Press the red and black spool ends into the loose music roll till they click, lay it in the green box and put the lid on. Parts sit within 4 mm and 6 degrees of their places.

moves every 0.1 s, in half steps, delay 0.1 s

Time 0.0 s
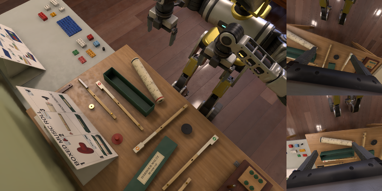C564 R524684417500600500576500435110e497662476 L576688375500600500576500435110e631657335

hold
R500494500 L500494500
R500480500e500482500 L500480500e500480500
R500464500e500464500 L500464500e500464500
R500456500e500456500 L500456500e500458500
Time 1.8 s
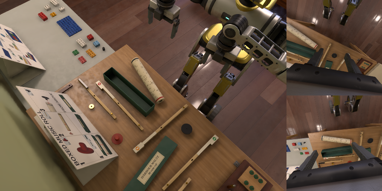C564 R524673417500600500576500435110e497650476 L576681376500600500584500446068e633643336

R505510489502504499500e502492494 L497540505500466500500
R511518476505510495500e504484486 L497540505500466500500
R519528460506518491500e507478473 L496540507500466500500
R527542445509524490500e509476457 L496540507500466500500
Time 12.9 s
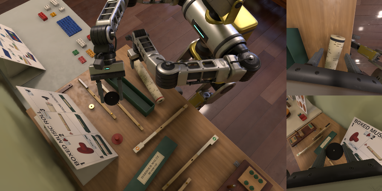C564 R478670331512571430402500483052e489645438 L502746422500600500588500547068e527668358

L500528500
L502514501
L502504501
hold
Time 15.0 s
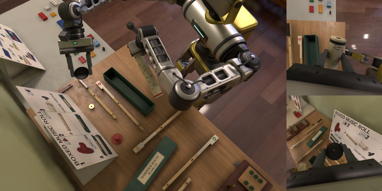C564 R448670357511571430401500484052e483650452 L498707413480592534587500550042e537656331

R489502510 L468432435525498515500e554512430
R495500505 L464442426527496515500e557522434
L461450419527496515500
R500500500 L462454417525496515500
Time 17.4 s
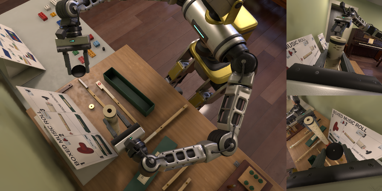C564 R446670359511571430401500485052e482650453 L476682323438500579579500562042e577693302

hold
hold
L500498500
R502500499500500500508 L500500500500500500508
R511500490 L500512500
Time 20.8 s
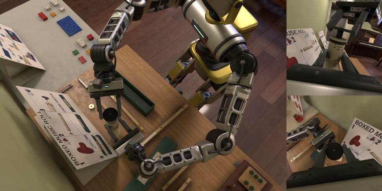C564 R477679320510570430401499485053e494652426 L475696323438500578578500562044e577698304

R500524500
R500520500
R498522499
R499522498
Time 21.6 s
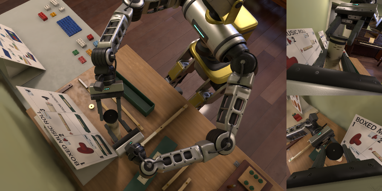C564 R477683320510570429401499485053e493654427 L475696323438500578578500562044e577698304

R501490498
R500488500
hold
R500490500
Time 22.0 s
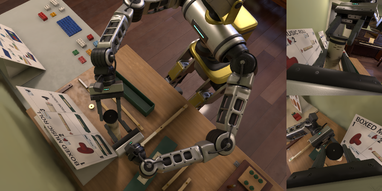C564 R476683320510571431401499485053e494653426 L475695323438500578578500562044e578698304

hold
R500494500498500499526 L500508500499500498490
R500494500
hold
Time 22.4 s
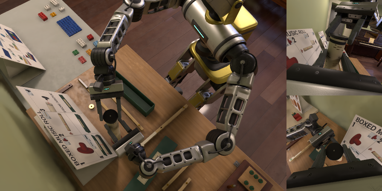C564 R477682320510571430401499485067e494653426 L475696323438500578578500562043e577697304

L500506500499500498490
R500502500 L500506500499500498490
R500488500 L500506500501500498490
R499472502
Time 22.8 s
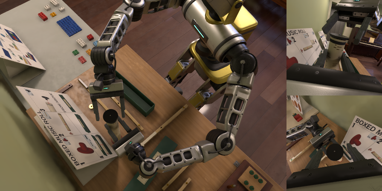C564 R477681320510570430401499485079e494653426 L475696323438500578578500562042e577697304

R495454509
R489440524 L499504502499500498500
R481436549 L494494509495500495500
R475442570 L485482517492498492500
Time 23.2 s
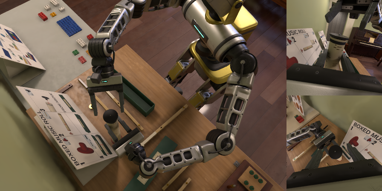C564 R476671322510571430401499485079e495648427 L475696323438500578578500562042e577697304

R473446578 L473460530485498488500
R473446578 L468444543479498484500
R473446580 L466444559476496481500
R473446580 L467450570475496479500
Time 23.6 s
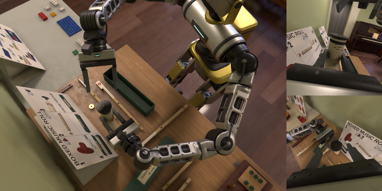C564 R470659339510570430401499485079e489642442 L470688330438516577578500563042e574690302

R475446580 L473464578473496476500
R477448577 L482480582471496476500
R480452569 L494500592473496476500
R480458559 L503516596473496476500
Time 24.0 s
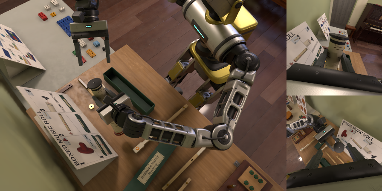C564 R464647356510570430401499485079e486638455 L464681347441542569576499565042e566676303

R484470543 L509528598473496476500
R490482528e504486516 L510534596475496477500
R494490513e504488507 L513540592475498477500
Re502496501 L518544590473498476500
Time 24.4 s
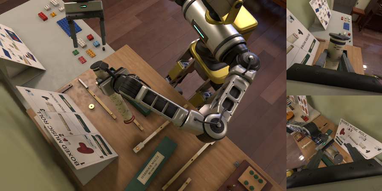C564 R461640367510571430401500485079e487635461 L466686368449565556574500568042e558666308

L521548586474496474500
L525552585474496474500
L527556584474496474500
L530558582474496474500
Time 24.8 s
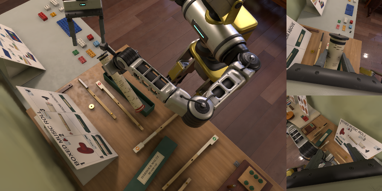C564 R460639367510571430401500485079e487634461 L470697388462583540572500569042e546658319

L531556577476496475500
L532552566477498477500
L526542550482498483500
L520528534487498486500
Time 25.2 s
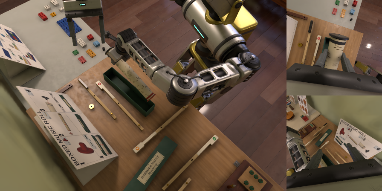C564 R460639367510571430401500485079e487634461 L477710405478595522570500571042e534655337

R500500500 L513518520492500492500
L510512511495500495500
L507506506
L505502503499500498500
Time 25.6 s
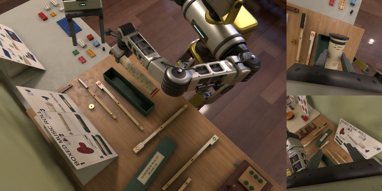C564 R460639367510571430401500485079e487634461 L480715410484598515569500572042e531656344

L503502503
hold
hold
hold
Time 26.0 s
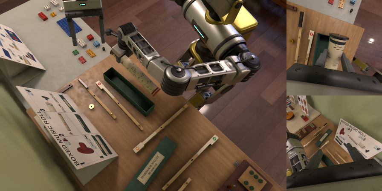C564 R460639367510571430401500485079e487634461 L481716411485598514569500572042e531656345

R495510509498498499496
R487522519497496497500 L501498498499500498500
R477538531494492492500
R475550541490488491500
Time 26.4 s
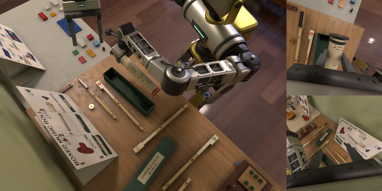C564 R458643370513569429402501483075e486637463 L481716411486598514569500572042e531656345

R469562554489486489500
R465568561487484486500
R463568561487484486500
R466566559488484484500
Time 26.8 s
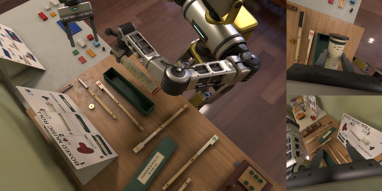C564 R451657382527560425404508471075e481649472 L481716411486598514569500572042e531656345

R469566560490484485500
R473570563490484485500
R479572565490484485500
R487574565490484485500
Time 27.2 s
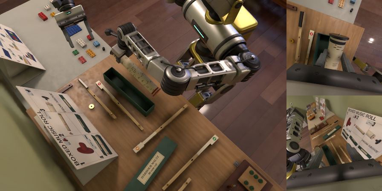C564 R445672396543549424410515459075e479661476 L481716411486598514569500572042e531656345

R499570566490484485500
R509570567491484485500
R524570564491484487500
R538568560491486487500
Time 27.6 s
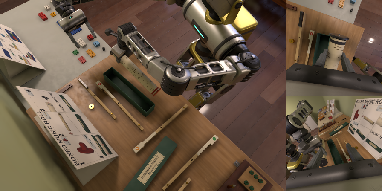C564 R445688411557538427418521447075e479672480 L481716411486598514569500572042e531656345

R549566557491488487500
R555564552492488490500e523536560
R555558544494488492500e523528552
R551550534494490492500e522526541
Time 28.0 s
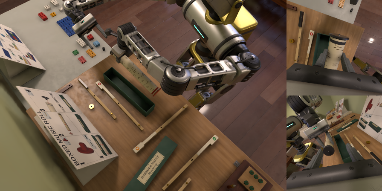C564 R456703423566528430425524438075e484682492 L481716411486598514569500572042e531656345

R541536517496494493500e517518529
R531522500
R522510494
R514504493 L500498500
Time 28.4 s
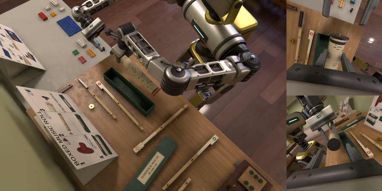C564 R465710425570523432428525435075e487686499 L481716411486598514569500572042e531656345

R508502494
R503502497
R502500499
hold
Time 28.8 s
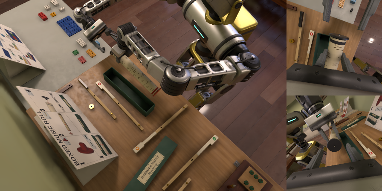C564 R466710424570523432428525435075e488686500 L481716411486598514569500572042e531656345

R500500500
hold
R501500498
R506502493
R514504487499498498500
R519506482
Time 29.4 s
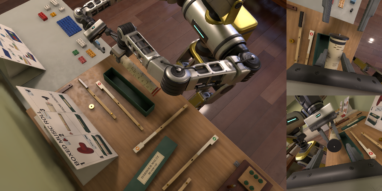C564 R467710424570523432429525435075e488686500 L481716411486598514569500572042e531656345

R522506479497500497500
R520506480
R512506485
R506504491
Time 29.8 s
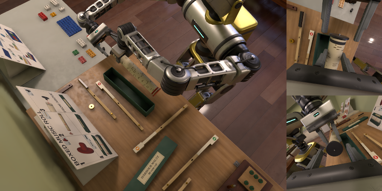C564 R471712420571521432430526434075e489688500 L481716411486598514569500572042e531656345

hold
hold
R500500500500500500460
R500500500500500500460
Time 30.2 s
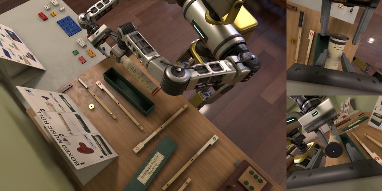C564 R472712418571521432429526434075e489688500 L481716411486598514569500572042e531656345

R500500500500500500460
R500500500500500500490
R499500502500500500490
R497498503500500500490
R495498505
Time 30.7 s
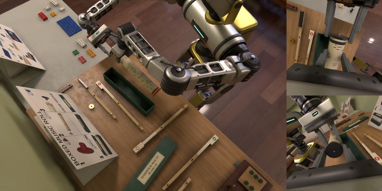C564 R472712419571521433430526434052e489688500 L481716411486598514569500572042e531656345

R493498504
hold
hold
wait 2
R501500498
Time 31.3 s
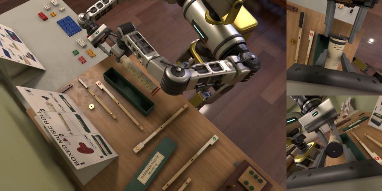C564 R472712419571520433430526434052e489688500 L480716411485598514569500573042e531656345

R505502495
R508502492
R511502489
R514502487
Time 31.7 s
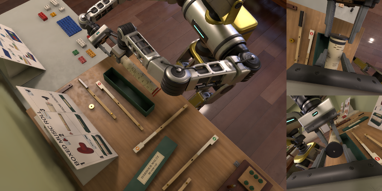C564 R473712418571521432429526434052e489689500 L481716410486598514569500572042e531656345

R516502486
R516502486
R513502489
R508500494
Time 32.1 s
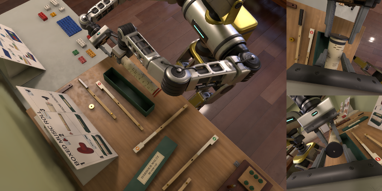C564 R473713417570521432429526434052e489689501 L482716410487598513569500572042e531656344

R503498497
R500498500
R499498502
R499500502
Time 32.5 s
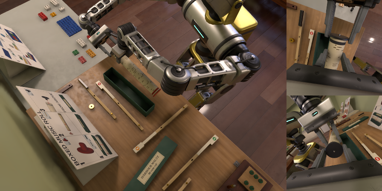C564 R473712418571521432429526434052e489689501 L481716410486598514569500572042e531656345

hold
hold
R497500503
R494498507
hold
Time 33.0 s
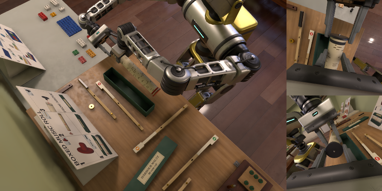C564 R472712419571521433430526434052e489689500 L480716411486598514569500572042e531656345

R495500505
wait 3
R502502499
R508504492
R514504487500500500500
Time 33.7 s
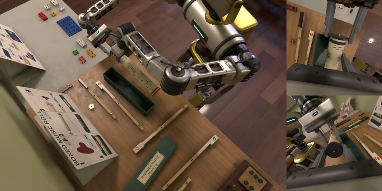C564 R472712419571520432430526434052e489689500 L480716411486598514569500572042e531656345

R519504484
R522504481
R524504480
hold
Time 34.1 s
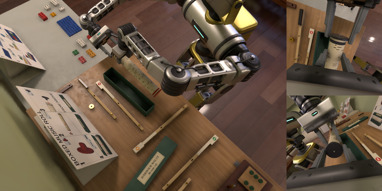C564 R474713417570521432429526435052e489689501 L482716410487598513569500572042e531656345

R519502484
hold
R516502486
R510500492
R504500499
R499498502
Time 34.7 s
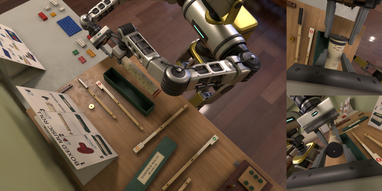C564 R474713417570521432429526435052e489689501 L482716410488598512569500572042e531656345

R497498505
R497500503
hold
hold
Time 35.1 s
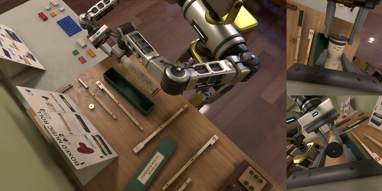C564 R473712418571521432429526434052e489689501 L481716411486598513569500572042e531656345

R498500501
R495498505
hold
hold
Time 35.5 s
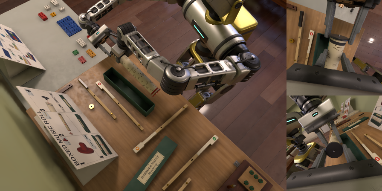C564 R473712418571520432429525434052e489689500 L480716411486598514569500573042e531656345

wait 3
R497502503500500500524
hold
R499500502
hold
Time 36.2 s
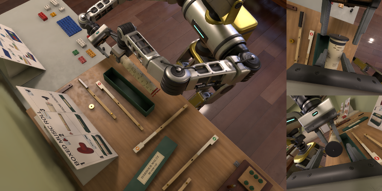C564 R472712419571520432429526434076e489689500 L481716411486598514569500572042e531656345

R495498505
R486494515
R474488528
R463482544
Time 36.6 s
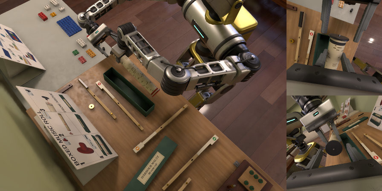C564 R471712420571520432429526434076e489689500 L481716411486598514569500572042e531656345

R459476551e493480496
R457476553
R463480544
R475486531
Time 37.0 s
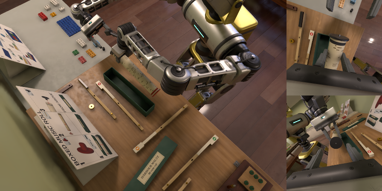C564 R462707431571520432429525434076e487685499 L481716411486598514569500572042e531656345

R487490517
R496496507
hold
hold
